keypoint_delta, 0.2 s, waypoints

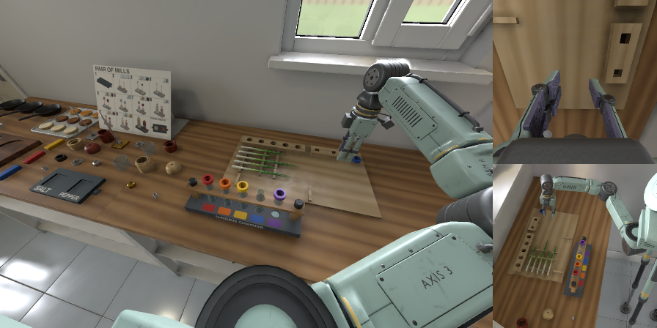R 346 392 453, -1 100 -1, 25 1 97, 44. Base. Camera 500, 0 71 71, 100 0 0

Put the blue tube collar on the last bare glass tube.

R548512523503501502503499502 B500500500
